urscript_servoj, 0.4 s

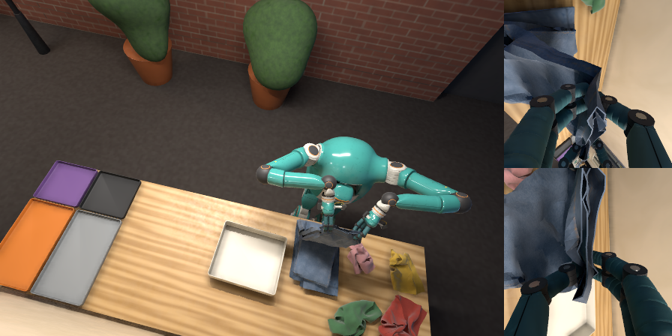R joints 100 67 -50 133 -101 86 -94, 418 -92 1199, 66 25 -71, 74 0 68, 1, tips 0 -11 145, 12 7 147, -12 7 147. L joints 126 71 -84 133 -100 58 92, 417 47 1192, 63 -38 -68, 74 0 68, 0, tips 0 12 146, 12 -6 147, -12 -5 147. Torso joints 485. Base. Camera 894 -421 2483, -48 -7 -87, -23 97 5
servoj([1.7427, 1.1721, -0.8706, 2.3220, -1.7577, 1.5042, -1.6464]) # right
rq_move(253) # right
set_thumb([0.000, -0.011, 0.145]) # right
set_index([0.012, 0.007, 0.147]) # right
set_middle([-0.012, 0.007, 0.147]) # right
servoj([2.1952, 1.2427, -1.4691, 2.3240, -1.7436, 1.0199, 1.6077]) # left
rq_move(255) # left
set_thumb([0.000, 0.012, 0.146]) # left
set_index([0.012, -0.006, 0.147]) # left
set_middle([-0.012, -0.005, 0.147]) # left
set_torso([0.485])
set_base([0.000, 0.000, 0.0000])

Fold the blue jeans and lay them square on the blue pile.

servoj([1.6716, 1.1352, -0.9211, 2.2605, -1.8259, 1.4535, -1.6975]) # right
rq_move(255) # right
set_thumb([0.000, 0.014, 0.132]) # right
set_index([0.012, -0.015, 0.135]) # right
set_middle([-0.012, -0.015, 0.136]) # right
servoj([2.1032, 1.2191, -1.5032, 2.2669, -1.7927, 0.9697, 1.5628]) # left
set_thumb([0.000, -0.016, 0.130]) # left
set_index([0.012, 0.016, 0.135]) # left
set_middle([-0.012, 0.017, 0.135]) # left
